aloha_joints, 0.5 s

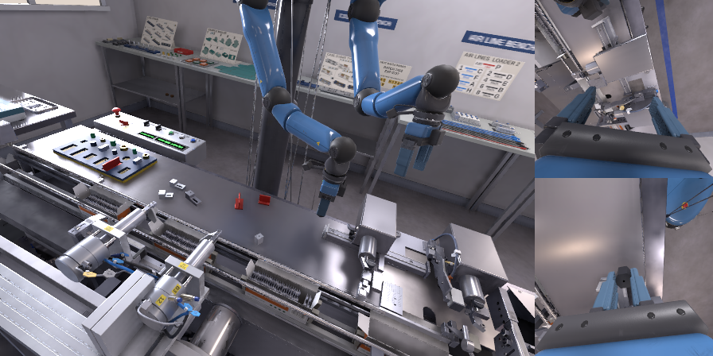R joints -23 31 61 0 -92 -34, 579 -8 969, 0 0 -100, -84 54 0, 25. L joints -5 39 87 0 -113 28, 661 161 1185, 21 -2 -98, -38 92 -10, 94. Torso joints 845. Base. Camera 1152 -386 1523, -78 24 -58, 20 97 12
[-0.095, 0.678, 1.511, -0.002, -1.977, 0.497, 1.00, -0.396, 0.548, 1.057, -0.004, -1.602, -0.600, 0.27, 0.845, 0.000, 0.000, 0.000]

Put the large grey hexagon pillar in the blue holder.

[-0.094, 0.677, 1.512, -0.002, -1.977, 0.497, 1.00, -0.290, 0.350, 1.397, 0.005, -1.750, -0.661, 0.00, 0.845, 0.000, 0.000, 0.000]
